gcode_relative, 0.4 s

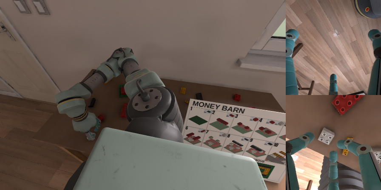R 334 -275 818, 0 0 -100, -100 -5 0, 42, tips 0 -52 147, 15 9 146, -15 9 147. L 50 607 1049, 0 0 -100, 0 -100 0, 142, tips 0 82 147, 71 -41 147, -71 -41 147. Base. Head -78 47. Camera 41 -77 1364, 14 -66 -73, -98 -21 0

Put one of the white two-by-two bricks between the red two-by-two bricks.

T1 G91 G1 X-0.7 Y0.5 Z-30.3
